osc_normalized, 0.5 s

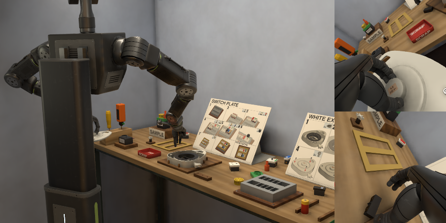R 589 -125 69, 0 0 -100, 98 22 0, 56, tips 13 5 104, 20 73 106, 5 74 105, -8 34 55, -18 33 50. L 336 227 152, 0 0 -100, -98 20 0, 34, tips 12 -14 104, 21 -59 105, 5 -61 105, -8 -36 47, -18 -35 43. Base. Camera -1345 -1073 669, 87 45 -20, 45 -89 -3

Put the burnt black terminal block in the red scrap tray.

[0.007, 0.002, -0.236, -0.001, -0.005, 0.021, -0.39, 0.000, 0.000, 0.000, 0.000, 0.000, 0.000, 0.000, 0.000, 0.000, 0.000, 0.000, 0.000, 0.000, 0.000, 0.000, 0.000, 0.000, 0.000, 0.000, 0.000, 0.000, 0.53, 0.000, 0.000, 0.000, 0.000, 0.000, 0.000, 0.000, 0.000, 0.000, 0.000, 0.000, 0.000, 0.000, 0.000, 0.000, 0.000, 0.000, 0.000]
